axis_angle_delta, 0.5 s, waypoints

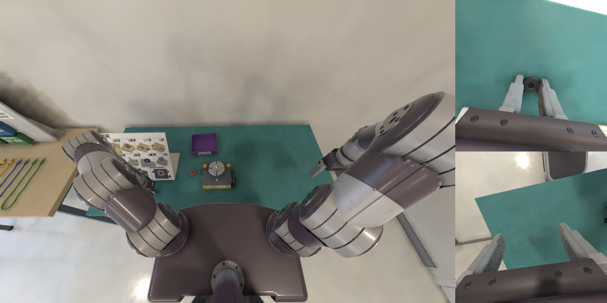R 265 -392 305, 1 0 -100, 0 100 0, 94. L 290 432 12, 0 0 -100, -3 100 0, 29. Base. Head 0 57. Camera 10 0 861, 54 0 -84, 0 -100 0

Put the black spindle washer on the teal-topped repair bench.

right position: 0.1 0.1 0.0; rotation: 0.59 0.81 -0.02 0.1
left position: 0.0 0.0 0.0; rotation: 0.38 0.92 0.07 0.1; gripper: 4.4
base: 0.0 0.0 0.0
